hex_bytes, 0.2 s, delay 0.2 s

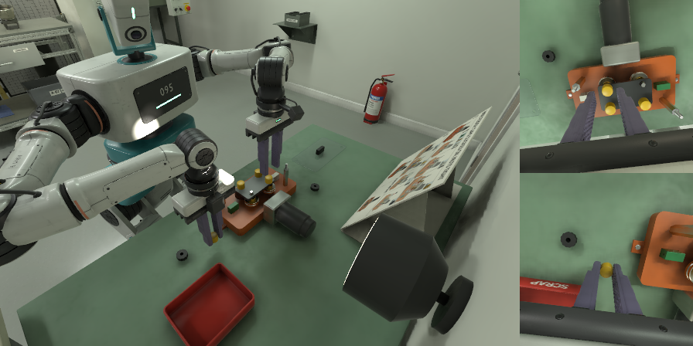R -119 526 396, 0 100 0, 69 0 73, 21. L 24 450 574, 0 100 0, -69 0 -72, 36. Base. Camera 575, -1 64 77, 100 1 0

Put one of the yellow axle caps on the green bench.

7FE7FE870800800800FFD7F97FB8A4800800800B73800800800
